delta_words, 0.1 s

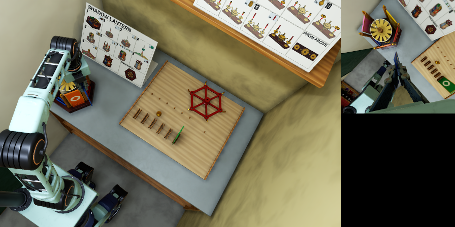R -252 995 461, 0 100 -1, 87 1 50, 4. Base. Camera 1321, 11 93 34, 99 -12 0

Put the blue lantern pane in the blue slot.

R left 62 up 16 away 18 ccw 10 close 4 B500500500
